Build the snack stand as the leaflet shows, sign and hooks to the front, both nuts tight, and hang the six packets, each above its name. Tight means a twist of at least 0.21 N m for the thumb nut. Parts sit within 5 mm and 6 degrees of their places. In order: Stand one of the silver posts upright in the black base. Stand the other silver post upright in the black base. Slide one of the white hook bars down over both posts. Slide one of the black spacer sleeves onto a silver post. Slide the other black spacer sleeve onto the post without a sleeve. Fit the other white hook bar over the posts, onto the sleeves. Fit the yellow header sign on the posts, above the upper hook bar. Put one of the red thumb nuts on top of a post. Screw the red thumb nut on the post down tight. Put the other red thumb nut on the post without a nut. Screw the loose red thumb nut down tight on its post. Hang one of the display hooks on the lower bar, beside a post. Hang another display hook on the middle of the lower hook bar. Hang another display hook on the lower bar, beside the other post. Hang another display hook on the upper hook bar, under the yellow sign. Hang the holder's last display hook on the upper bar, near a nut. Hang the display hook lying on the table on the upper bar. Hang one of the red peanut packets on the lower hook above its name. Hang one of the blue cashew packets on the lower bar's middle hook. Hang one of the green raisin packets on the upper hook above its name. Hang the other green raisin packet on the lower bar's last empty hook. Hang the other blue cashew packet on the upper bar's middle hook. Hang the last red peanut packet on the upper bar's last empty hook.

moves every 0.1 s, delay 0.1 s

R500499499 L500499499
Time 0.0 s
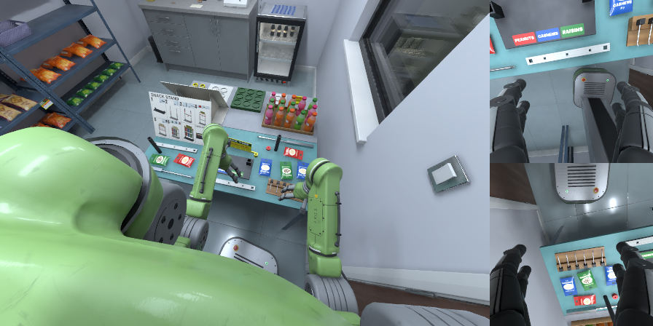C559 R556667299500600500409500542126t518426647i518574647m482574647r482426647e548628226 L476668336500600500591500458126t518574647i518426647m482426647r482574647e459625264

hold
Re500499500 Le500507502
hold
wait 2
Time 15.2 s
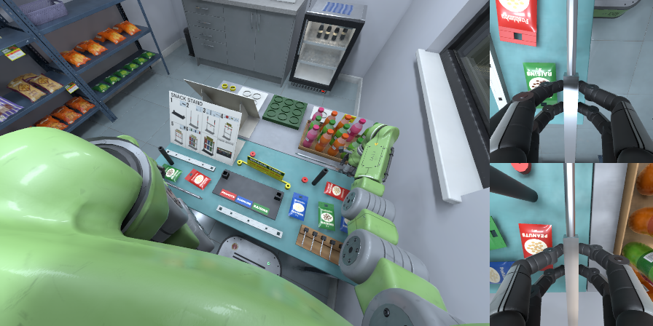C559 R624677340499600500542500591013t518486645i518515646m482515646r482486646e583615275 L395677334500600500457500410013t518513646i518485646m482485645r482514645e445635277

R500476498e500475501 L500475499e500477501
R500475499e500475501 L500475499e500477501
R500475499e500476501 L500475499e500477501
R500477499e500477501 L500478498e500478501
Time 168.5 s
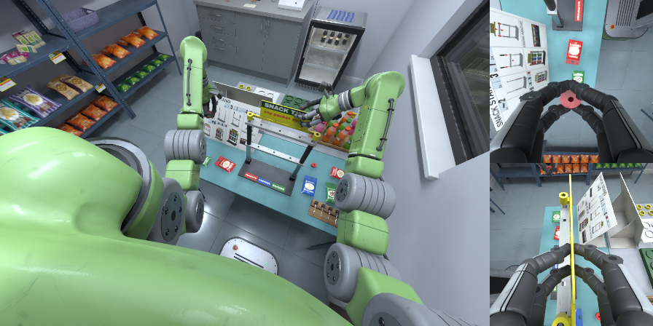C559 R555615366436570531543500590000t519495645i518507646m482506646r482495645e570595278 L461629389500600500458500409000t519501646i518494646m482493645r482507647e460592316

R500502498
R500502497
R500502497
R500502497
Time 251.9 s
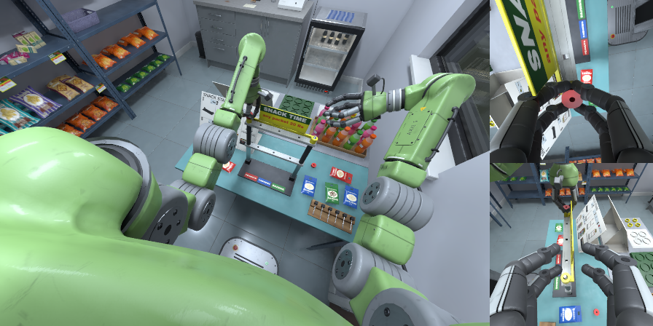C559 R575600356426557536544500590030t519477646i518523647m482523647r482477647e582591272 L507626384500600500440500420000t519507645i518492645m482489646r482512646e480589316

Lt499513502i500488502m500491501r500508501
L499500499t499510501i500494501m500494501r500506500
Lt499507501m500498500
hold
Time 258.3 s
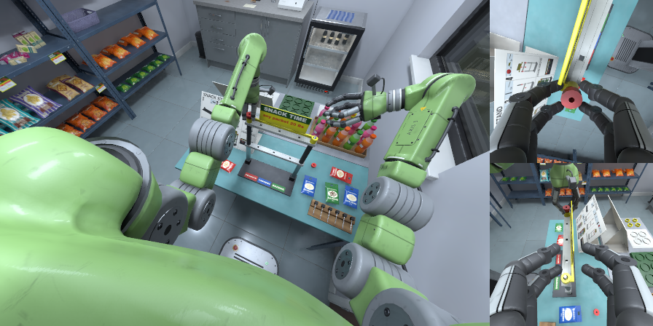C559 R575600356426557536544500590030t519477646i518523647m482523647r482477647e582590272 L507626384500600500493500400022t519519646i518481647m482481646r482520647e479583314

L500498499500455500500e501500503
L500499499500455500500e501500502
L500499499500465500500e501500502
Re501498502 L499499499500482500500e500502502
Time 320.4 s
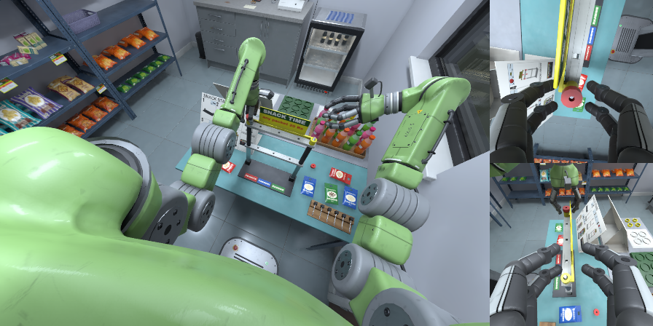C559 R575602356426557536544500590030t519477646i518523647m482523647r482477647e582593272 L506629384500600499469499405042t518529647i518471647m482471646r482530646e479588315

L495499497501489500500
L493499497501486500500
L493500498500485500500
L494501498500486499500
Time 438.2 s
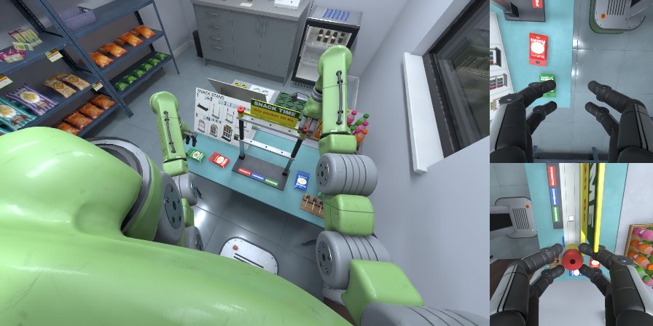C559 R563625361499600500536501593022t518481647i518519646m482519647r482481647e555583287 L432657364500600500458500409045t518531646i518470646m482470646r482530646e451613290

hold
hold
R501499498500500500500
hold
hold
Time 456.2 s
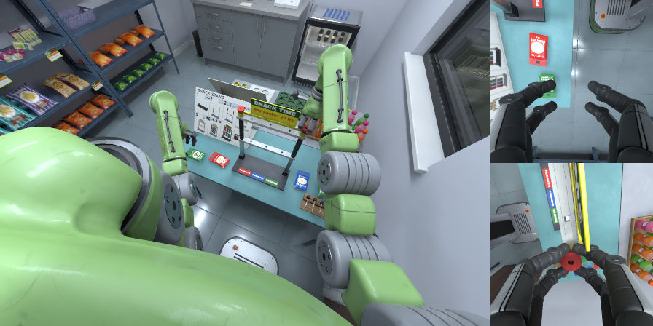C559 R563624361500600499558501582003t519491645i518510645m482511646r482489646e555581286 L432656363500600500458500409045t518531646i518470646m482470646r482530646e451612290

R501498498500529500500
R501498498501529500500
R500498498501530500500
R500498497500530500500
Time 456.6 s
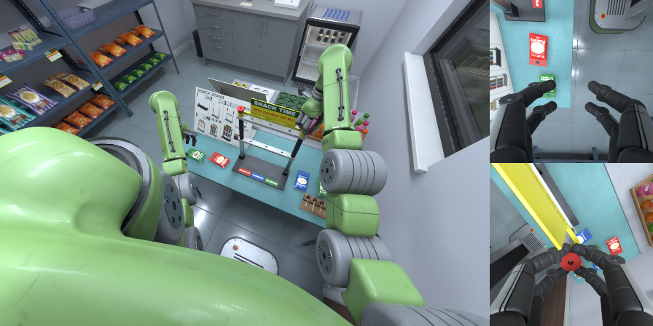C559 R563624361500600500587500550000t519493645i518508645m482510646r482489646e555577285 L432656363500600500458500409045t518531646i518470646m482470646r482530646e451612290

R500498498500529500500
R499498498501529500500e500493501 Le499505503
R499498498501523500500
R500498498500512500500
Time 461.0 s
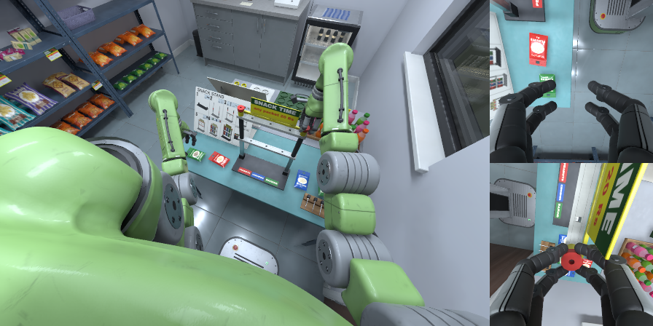C559 R563623361500600499522501598009t519487647i518512648m482512647r482488647e555581287 L432655364500600500458500409045t518531646i518470646m482470646r482530646e451612291

R501499498500523500500i500493499m500493499r500507499
R501499497500529500500t500502500i500495498m500495498r500505498
R500499497500530500500t500507498i500490495m500490495r500511495
R500499498501530500500t500511496i500484492m500485492r500517492
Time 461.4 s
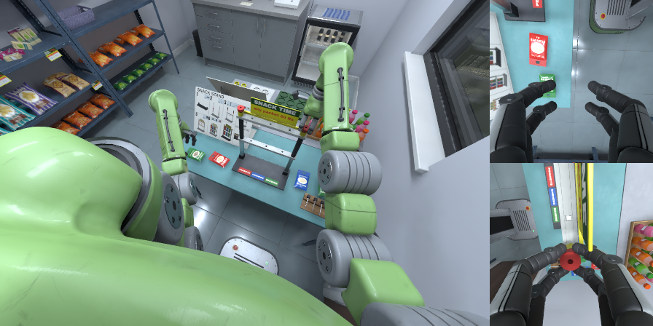C559 R563623361500600499553501585006t519487646i518509648m482508647r482490648e555580287 L432655364500600500458500409045t518531646i518470646m482470646r482530646e451611290

R500499499501530500500t500510496i500483492m500485493r500518492e500499501 Le500499502
R500498498500530500500e501500502
R500498498500530500500e501499502
R500498499500530500500m500486493e501500502 Le500499501
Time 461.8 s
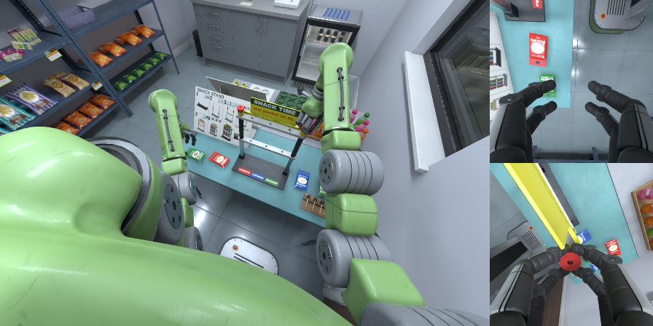C559 R563623361499600499584501554001t519490645i518507647m482507646r482491647e555579286 L432655364500600500458500409045t518531646i518470646m482470646r482530646e451611290

R500498499501530500500t499508497e501499502
R500498499501529500500e501500501
R500499498500528500500e501500502
R500499498500518500500
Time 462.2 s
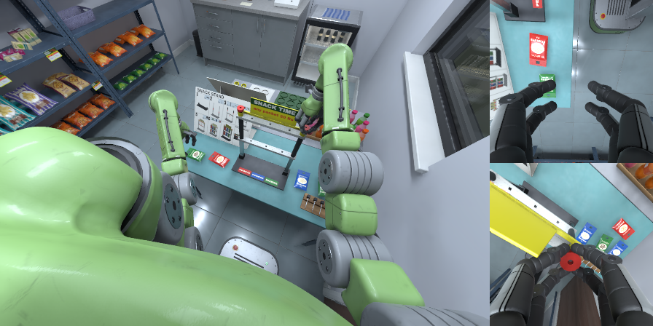C559 R563624361499600500599500514000t519491646i518507647m482507646r482492647e555579286 L432655364500600500458500409045t518531646i518470646m482470646r482530646e451611290

hold
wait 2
Rt499503498i500491495m500492496r500510495
Rt499496500i500503498m500503499r500498498
Rt499491501i500511500m500511501r500490500
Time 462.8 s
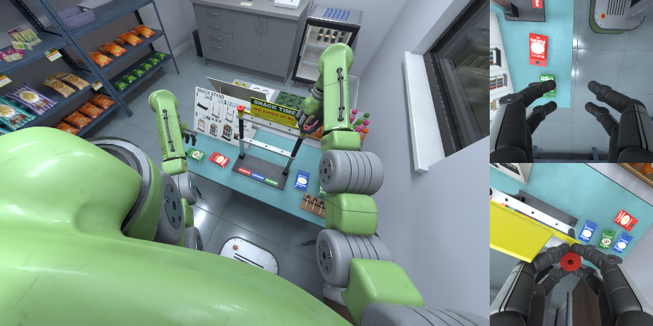C559 R563624361500600500600500504001t519491646i518507647m482507646r482492647e555579286 L432655364500600500458500409045t518531646i518470646m482470646r482530646e451611290

Rt500491501i500511500m500512500r500489500
Rt500492501i500511501m500512501r500489501
Rt500497500m500506500
Ri500502500m500501500r500499500
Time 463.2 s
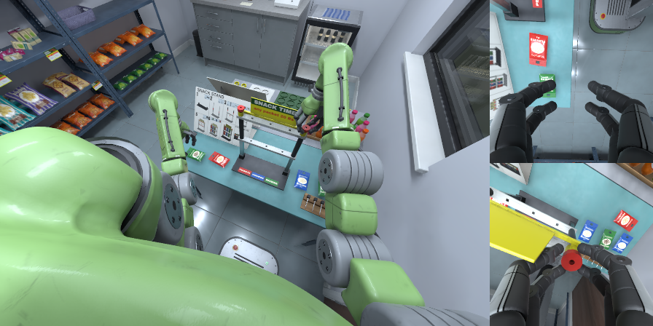C559 R563623361500600500600500504021t519481646i518518646m482518646r482482647e555579286 L432655364500600500458500409045t518531646i518470646m482470646r482530646e451611290

R501499498500497500500t500501500i500499500
R501499498500482500500
R501499498500466500500r500501500
R501500497500457500500
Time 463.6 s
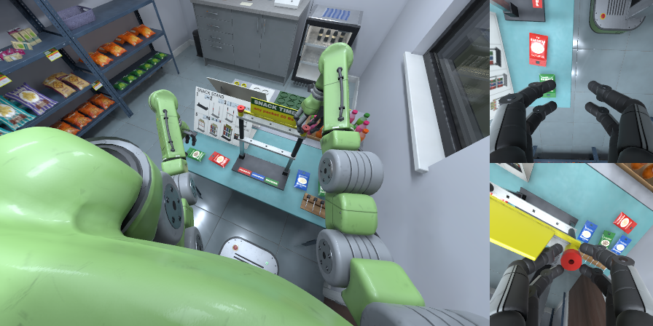C559 R563623361500600500599500514023t518481646i518520647m482520646r482480647e555579287 L432655364500600500458500409045t518531646i518470646m482470646r482530646e451611290

R500500498500455500500
R500500498500455500500
R500498498500455501500e500501502
R500499498500456501500e501498501
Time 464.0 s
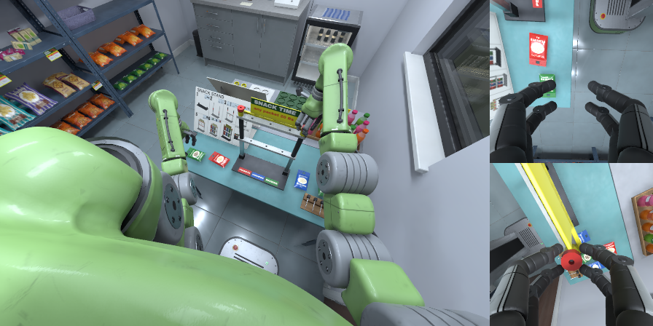C559 R563624361500600500571500571023t518481646i518519647m482520646r482481647e555582287 L432655364500600500458500409045t518531646i518470646m482470646r482530646e451611290

R501499499500459500500e500499501
R501500498500474500500
R500498498500490500500
hold
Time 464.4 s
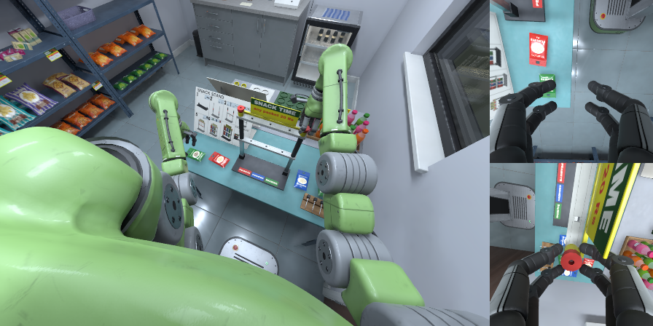C559 R563624361499600499524501597023t518481646i518519647m482520646r482481647e555583287 L432656364500600500458500409045t518531646i518470646m482470646r482530646e451611290

hold
Rt500502500i500497500m500498500r500503500
Rt500505500i500495500m500496500r500505500
Ri500495500m500496500r500505500
Rt500505500i500495500m500496500r500505500
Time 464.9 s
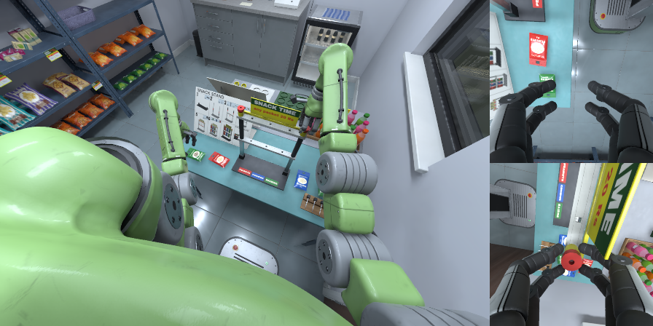C559 R563624361500600499522501597018t518483646i518517647m482518646r482483647e555582287 L432656364500600500458500409045t518531646i518470646m482470646r482530646e451611290

Rt500505500i500495500m500496500r500505500
Rt500505500i500495500m500496500r500505500
Rt500505500i500495500m500495500r500501500
Rt500501500i500498499m500499500r500502499
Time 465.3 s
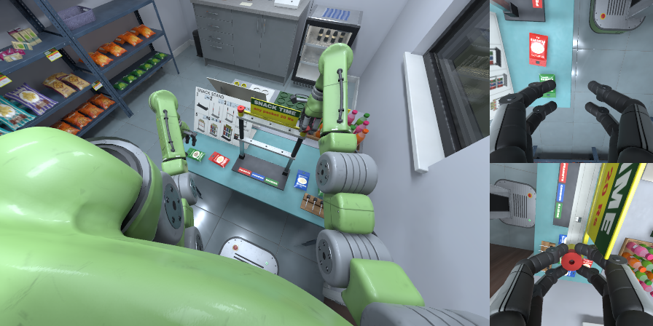C559 R563624361500600499523501597008t518489647i518513647m482514647r482487647e555582287 L432656364500600500458500409045t518531646i518470646m482470646r482530646e451611290

R501500498t500504498i500492496m500494497r500508496
Rt500508496i500487494m500488495r500515494
Rt500510495i500484493m500485494r500517493
Rm500486494
R501499498501502500500t500508496
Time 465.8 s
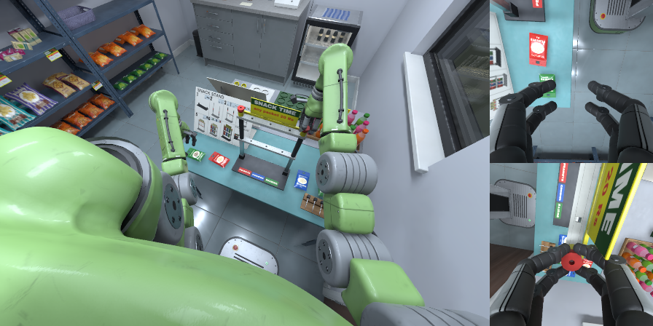C559 R563624361500600499523501597003t519492646i518510646m482512646r482489646e555583287 L432656364500600500458500409045t518531646i518470646m482470646r482530646e451611290

R501499498501512500500i500486494r500515494
R501498498500523500500r500515493
R501499498500528500500
R501499498500529500500
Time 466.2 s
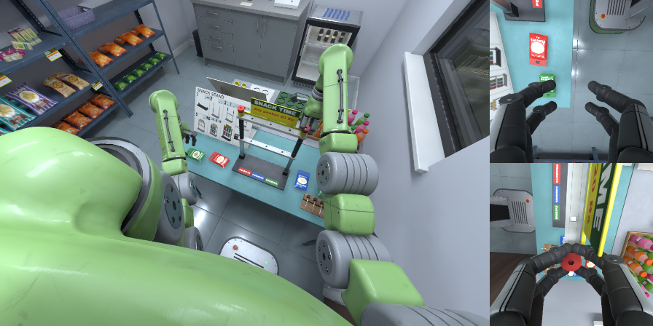C559 R563624361500600499539501592000t519494644i518508646m482511646r482490646e555582287 L432656364500600500458500409045t518531646i518470646m482470646r482530646e451611290

R501499498500530500500
R500499498500530500500e501497500
R500499497501530500500e501502501
R501499497501530500500e501501500
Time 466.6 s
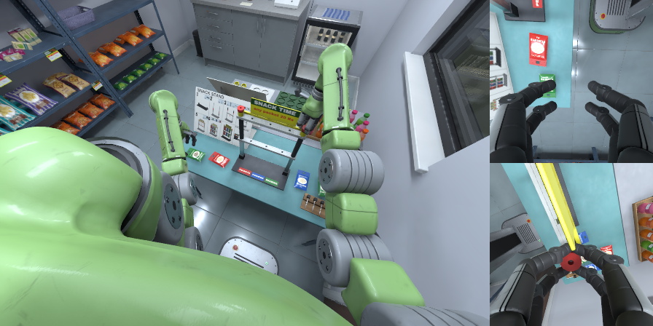C559 R563624361500600499574501567000t519494644i518507646m482511646r482490646e555579286 L432655364500600500458500409045t518531646i518470646m482470646r482530646e451611290

R501499497500530500500e501500501
R500498497500530500500e501500502
R500498498500530500500e500499501
R500498498500528500500
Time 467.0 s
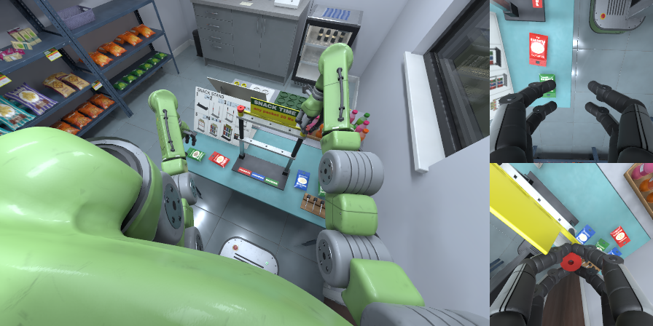C559 R563623361500600500595500530000t519494644i518507645m482510645r482492645e555579286 L432655363500600500458500409045t518531646i518470646m482470646r482530646e451611290

R501498498500518500500
R500499498500499500500
hold
hold
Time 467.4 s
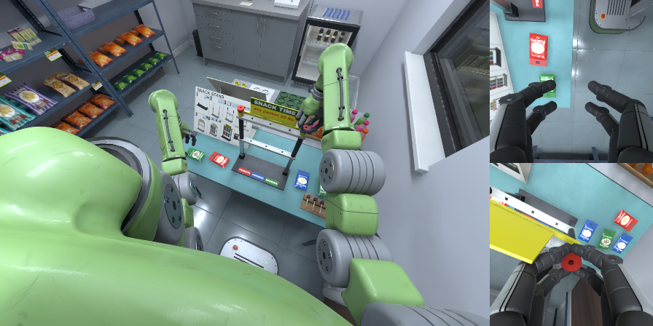C559 R563624361500600500600500507000t519495644i518506645m482509645r482493645e555578286 L432655363500600500458500409045t518531646i518470646m482470646r482530646e451611290

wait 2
Rt499505498i500489495r500513495
Rt499501499i500494496m500494497r500508496
Rt499489502i500507500m500506500r500494500
Rt499479502i500520501m500518501r500482501
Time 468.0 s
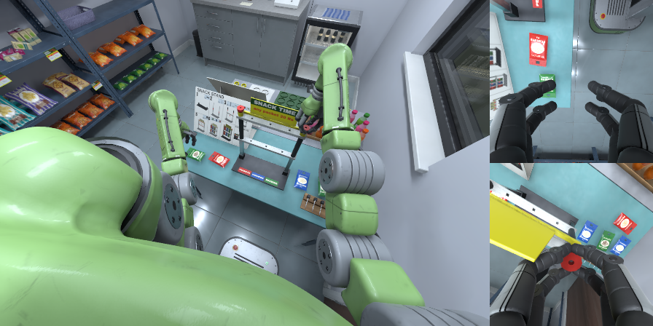C559 R563624361500600500599500510000t519494644i518507645m482509645r482492645e555578286 L432655364500600500458500409045t518531646i518470646m482470646r482530646e451611290

Rt499477502i500522502m500520502r500479501
Rt499484501i500521502m500520502r500482501
Rt500494501i500510501m500509501r500492501
Rt500499500i500503500m500502500
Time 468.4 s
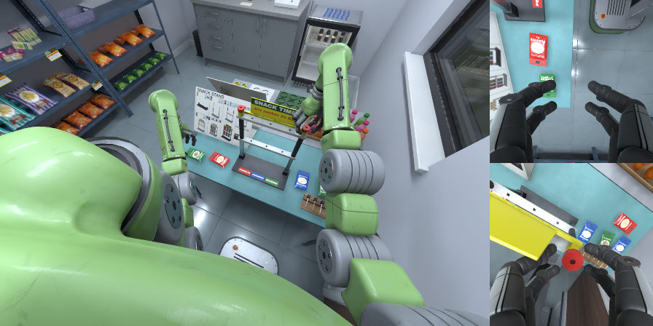C559 R563624361500600500599500510043t518471646i518529647m482529646r482472646e555578286 L432655364500600500458500409045t518531646i518470646m482470646r482530646e451611290

Ri500499500
hold
hold
R501499497501497500500i500499500
R501499496501493500500
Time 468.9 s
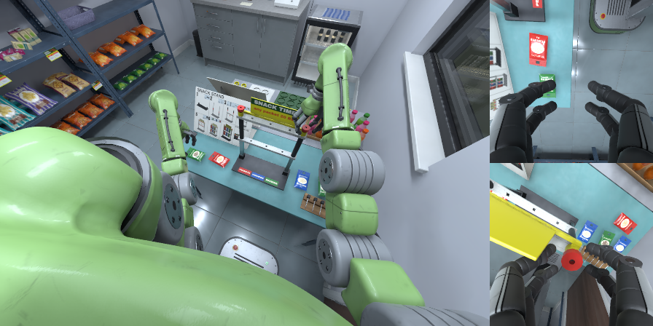C559 R563624361500600500599500511043t518471646i518530647m482530646r482471647e555578286 L432655364500600500458500409045t518531646i518470646m482470646r482530646e451611290

R502499494500488500500
R503499492500483500500
R503499492500481500500
R503499493500481500500
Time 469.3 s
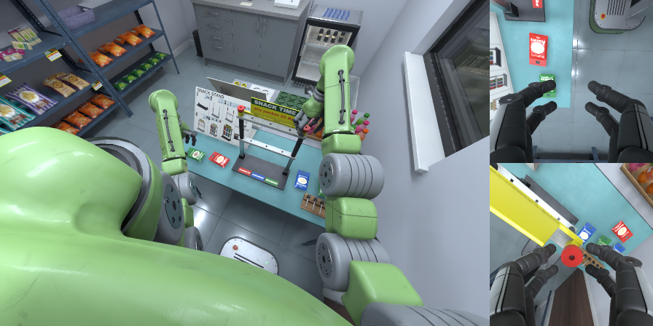C559 R564624359500600500595500530042t518471646i518529647m482530646r482471647e555580285 L432655364500600500458500409045t518531646i518470646m482470646r482530646e451611290

R504500493500481500500
R505500494500481500500e503508500
R505499497500481500500
R504499499500481500500
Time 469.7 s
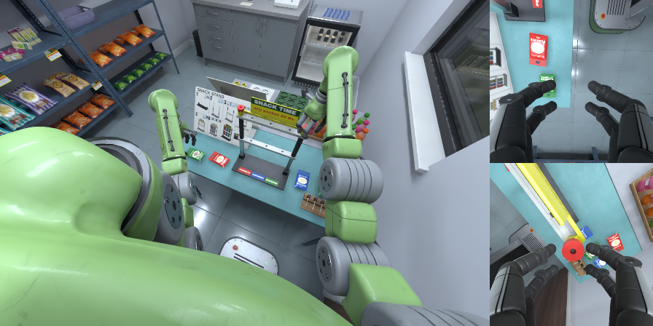C559 R565623357500600500583500555042t518471646i518529647m482530646r482471647e556582283 L432654364500600500458500409045t518531646i518470646m482470646r482530646e451610291

R503498500500481500500
R502500500500481500500
R503499501500481500500
R503500500500481500500e502497503
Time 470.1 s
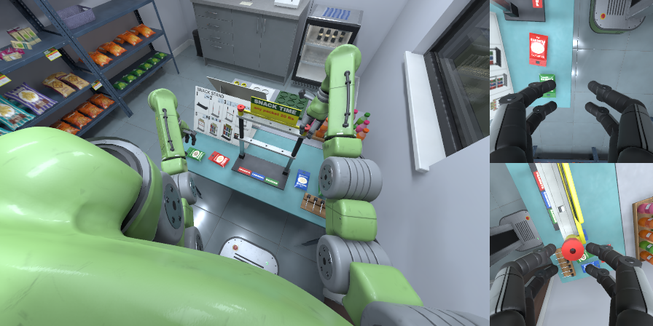C559 R566623358500600500564500576042t518471646i518529647m482530646r482471647e556583284 L432654364500600500458500409045t518531646i518470646m482470646r482530646e451611291

R502500500500481500500e501495502
R502500501500481500500
R502500501500483500500
R501499501500485500500
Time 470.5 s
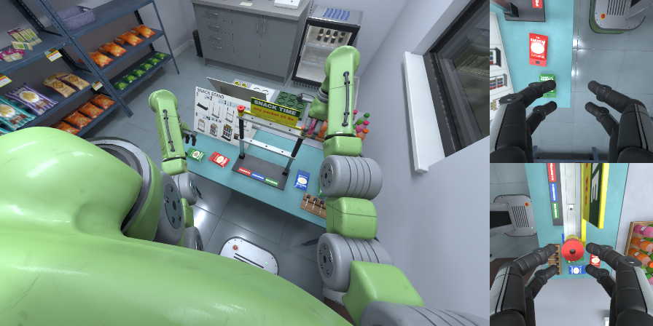C559 R567624359500600500541500591042t518471646i518529647m482529646r482471647e557583285 L432655364500600500458500409045t518531646i518470646m482470646r482530646e451611291

R501499500501488500500
R501498500501491500500e501497501
R501499499500495500500
hold
